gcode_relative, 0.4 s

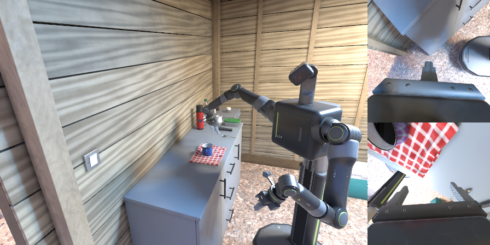R 219 -680 141, -28 23 -93, -14 -97 -20, 110. L 497 174 130, 25 -49 -83, -96 1 -29, 0. Camera 1047 769 830, -33 -88 -34, -93 37 -6

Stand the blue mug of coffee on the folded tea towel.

T1 G91 G1 X-31.0 Y-33.3 Z-12.7 A6.5 B-19.6 C15.0 S109.9
T2 G91 G1 X0.1 Y0.3 Z-0.1
